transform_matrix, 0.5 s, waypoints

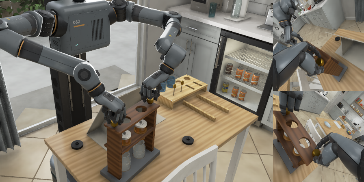R 593 -201 309, -1 -1 -100, 85 53 -1, 13, tips 17 25 123, 25 65 125, 6 45 64, -14 43 56. L 555 26 304, 4 0 -100, 23 97 0, 19, tips 16 -22 123, 26 -71 125, 6 -44 75, -13 -40 67. Base. Camera 1259 -703 937, -64 58 -51, 66 75 3
right matrix: -0.529 0.848 -0.006 0.593 0.848 0.529 -0.008 -0.201 -0.004 -0.009 -1.000 0.309; gripper: 0.013; thumb: 0.017 0.025 0.123; index: 0.025 0.065 0.125; middle: 0.006 0.045 0.064; ring: -0.014 0.043 0.056
left matrix: -0.971 0.235 0.035 0.555 0.235 0.972 -0.004 0.026 -0.035 0.004 -0.999 0.304; gripper: 0.019; thumb: 0.016 -0.022 0.123; index: 0.026 -0.071 0.125; middle: 0.006 -0.044 0.075; ring: -0.013 -0.040 0.067
base: 0.000 0.000 0.000

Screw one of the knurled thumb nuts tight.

right matrix: -0.529 0.849 -0.006 0.593 0.849 0.529 -0.008 -0.201 -0.004 -0.010 -1.000 0.309; gripper: 0.000; thumb: 0.020 0.041 0.119; index: 0.024 0.051 0.120; middle: 0.006 0.045 0.063
left matrix: -0.971 0.235 0.035 0.555 0.235 0.972 -0.004 0.026 -0.035 0.005 -0.999 0.304; gripper: 0.000; thumb: 0.017 -0.031 0.122; index: 0.025 -0.060 0.124; middle: 0.006 -0.044 0.074; ring: -0.013 -0.040 0.066
